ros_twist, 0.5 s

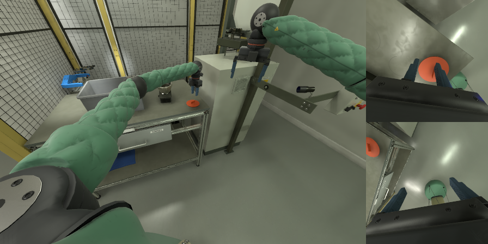R 794 31 339, 0 0 -100, 0 -100 0, 110. L 1036 371 72, 0 0 -100, -43 -90 0, 40. Camera 144 40 549, 69 34 -64, 44 -90 0

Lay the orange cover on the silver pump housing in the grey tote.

right_twist: {linear: {x: 0.000, y: 0.000, z: 0.000}, angular: {x: 0.00, y: 0.00, z: 0.00}}
right_gripper: {position: 0.110}
left_twist: {linear: {x: -0.057, y: -0.012, z: -0.020}, angular: {x: 0.00, y: -0.01, z: 0.02}}
left_gripper: {position: 0.035}
